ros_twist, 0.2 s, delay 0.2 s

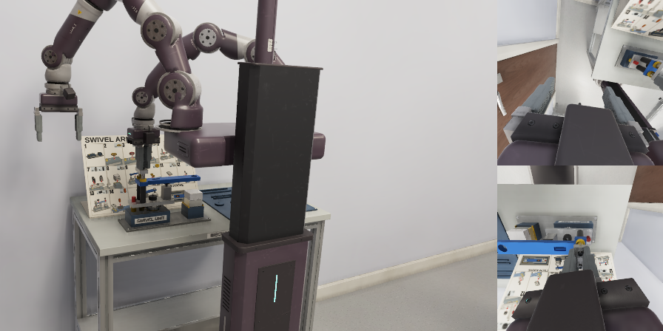R 283 221 208, 0 -1 -100, -19 98 -1, 15. L 268 475 312, 0 1 -100, 0 -100 -1, 94. Base. Camera -1060 650 551, 83 -52 -23, -51 -86 7

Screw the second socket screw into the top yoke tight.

right_twist: {linear: {x: -0.001, y: -0.001, z: 0.000}, angular: {x: 0.01, y: 0.02, z: 0.58}}
right_gripper: {position: 0.000}
left_twist: {linear: {x: 0.000, y: 0.000, z: 0.000}, angular: {x: 0.00, y: 0.00, z: 0.00}}
left_gripper: {position: 0.094}
cmd_vel: {linear: {x: 0.000, y: 0.000}, angular: {z: 0.00}}
